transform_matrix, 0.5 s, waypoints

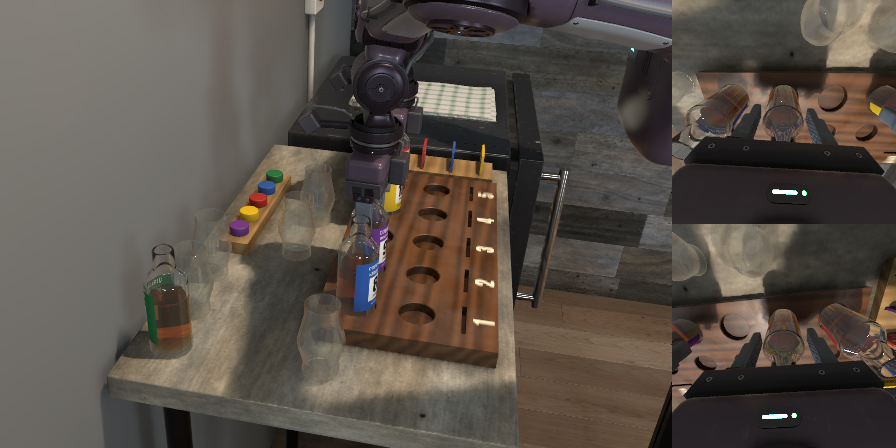R 447 -113 947, 0 0 -100, -1 -100 0, 65. L 448 73 949, -1 0 -100, -8 -100 0, 64. Base. Camera 351 894 1414, 15 -86 -49, -98 -19 4
right matrix: 1.000 -0.013 0.002 0.447 -0.013 -1.000 -0.003 -0.113 0.002 0.002 -1.000 0.947; gripper: 0.065
left matrix: 0.997 -0.082 -0.005 0.448 -0.082 -0.997 -0.001 0.073 -0.005 0.002 -1.000 0.949; gripper: 0.064
base: 0.000 0.000 0.000

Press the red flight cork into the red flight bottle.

right matrix: 1.000 -0.012 -0.007 0.447 -0.012 -1.000 0.000 -0.112 -0.007 0.000 -1.000 0.950
left matrix: 0.997 -0.075 -0.001 0.447 -0.075 -0.997 0.002 0.073 -0.001 -0.002 -1.000 0.952; gripper: 0.065
base: -0.001 0.000 0.000
